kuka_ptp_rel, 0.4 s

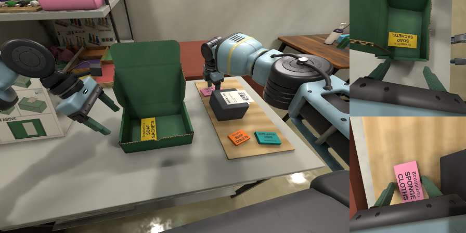R joints 124 19 -105 35 89 -86 103, 707 -332 23, 1 -25 -97, -100 -6 1, 72. L joints 124 42 -84 99 110 -79 -45, 517 123 117, -9 -41 -91, -98 20 0, 86. Torso joints 324. Base. Head -13 48. Camera 217 -17 422, 65 -15 -75, -22 -98 0

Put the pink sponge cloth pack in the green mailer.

R: PTP_REL {A1 0.70, A2 -0.31, A3 -2.99, A4 -0.30, A5 2.74, A6 0.93, A7 -0.18}
R: GRIP(47.6)
L: PTP_REL {A1 -0.08, A2 -0.03, A3 -0.04, A4 -0.04, A5 -0.04, A6 0.05, A7 -0.04}
